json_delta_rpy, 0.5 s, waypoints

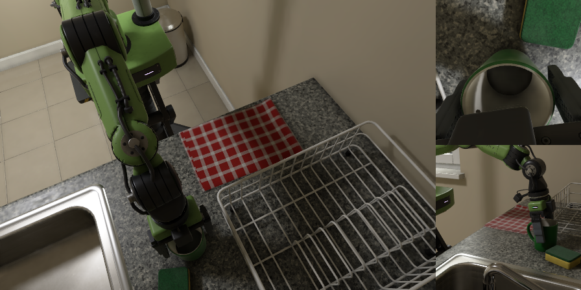R 619 8 969, 21 0 -98, 0 -100 0, 94. Camera 772 44 1598, -47 17 -87, 43 90 -5

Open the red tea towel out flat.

{"arm": {"position": {"x": -27.6, "y": 5.5, "z": 76.2}, "rotation": {"roll": -0.1, "pitch": 0.6, "yaw": 0.0}}}
